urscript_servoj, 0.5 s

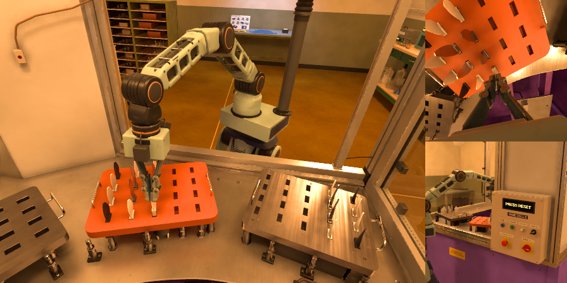R joints -5 48 8 58 -4 69 -22, 685 116 171, 10 6 -99, -55 83 0, 4. Torso joints 421. Base. Camera 946 520 637, -66 -52 -54, -63 77 3
servoj([-0.0876, 0.8359, 0.1407, 1.0040, -0.0668, 1.2013, -0.3857])
rq_move(247)
set_torso([0.421])
set_base([0.000, 0.000, 0.0000])

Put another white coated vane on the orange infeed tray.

servoj([-0.0870, 0.8448, 0.1399, 1.0247, -0.0676, 1.1707, -0.3855])
rq_move(255)
set_base([0.000, 0.000, 0.0003])
